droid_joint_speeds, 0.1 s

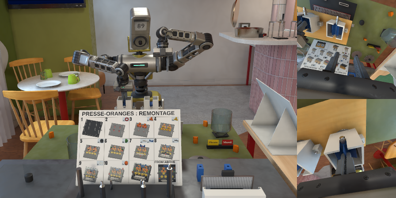R joints 109 26 -107 99 125 -87 67, 360 -76 248, -34 0 -94, 0 -100 0, 3. L joints 135 45 -95 116 116 -96 -109, 360 153 427, 26 1 -96, 0 100 1, 42. Torso joints 351. Base. Camera 1909 116 762, -95 -3 -31, -3 100 -2

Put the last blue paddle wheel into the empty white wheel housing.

[-0.01, -0.02, 0.00, -0.03, 0.00, 0.00, -0.01, 1.00, 0.00, 0.00, 0.00, 0.00, 0.00, 0.00, 0.00, 0.62, 0.000, 0.000, 0.000, 0.00]
